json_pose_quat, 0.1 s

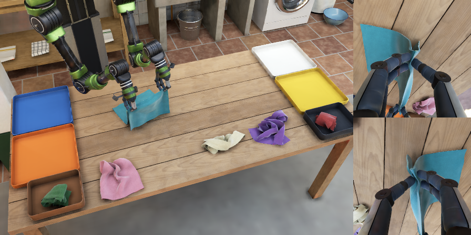R 556 -71 164, 0 0 -100, -100 4 0, 5, tips 0 -2 145, 12 17 147, -12 23 146. L 550 141 181, 1 0 -100, 100 10 1, 1, tips 0 6 146, 12 -11 147, -12 -13 147. Base. Camera 1622 -606 1393, -53 41 -74, 62 79 0
{"right": {"position": [0.556, -0.071, 0.164], "rotation": [0.001, -0.691, 0.723, 0.000], "gripper": 0.005, "thumb": [0.000, -0.002, 0.145], "index": [0.012, 0.017, 0.147], "middle": [-0.012, 0.023, 0.146]}, "left": {"position": [0.550, 0.141, 0.181], "rotation": [0.003, 0.672, 0.741, 0.003], "gripper": 0.001, "thumb": [0.000, 0.006, 0.146], "index": [0.012, -0.011, 0.147], "middle": [-0.012, -0.013, 0.147]}, "base": [0.000, 0.000, 0.000]}

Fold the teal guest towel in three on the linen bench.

{"right": {"position": [0.561, -0.071, 0.160], "rotation": [-0.018, -0.689, 0.724, 0.018], "gripper": 0.000, "thumb": [0.000, 0.004, 0.142], "index": [0.012, 0.008, 0.145], "middle": [-0.012, 0.019, 0.145]}, "left": {"position": [0.556, 0.141, 0.173], "rotation": [-0.016, 0.670, 0.742, -0.014], "gripper": 0.000, "thumb": [0.000, -0.003, 0.142], "index": [0.012, -0.003, 0.144], "middle": [-0.012, -0.005, 0.144]}}
